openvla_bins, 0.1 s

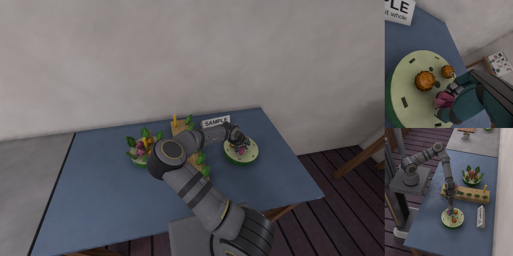R 238 109 818, 6 77 64, 84 -39 39, 26, tips 12 18 104, 17 57 105, 3 57 105. Base. Camera 742, 0 -68 -74

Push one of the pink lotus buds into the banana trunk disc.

128 128 128 128 128 128 35 128 128 128 128 128 128 128 128 128 128 128 128
